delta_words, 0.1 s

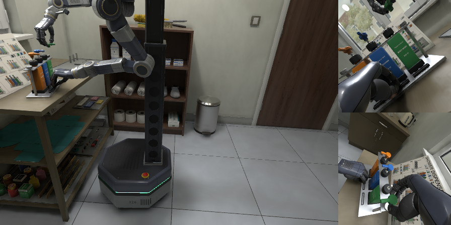R -681 209 1232, 1 100 0, -37 0 -93, 20, tips 14 30 124, 24 65 125, 6 65 124, -10 43 56, -22 41 51. L -612 409 1108, -58 82 0, 82 58 0, 0, tips 14 -49 123, 22 -56 126, 3 -51 126, -13 -47 122, -28 -49 109. Base. Camera 1199, 2 45 89, 100 -5 0

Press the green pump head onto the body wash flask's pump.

R left 10 up 15 near 33 ccw 1 tipleft 1 close 15t503521493i498488496m500491496r499500500l500499500 L left 3 down 5 near 2 tipaway 0 open 1t501499499i499505498m500503499r500500500l500500500 B500500500
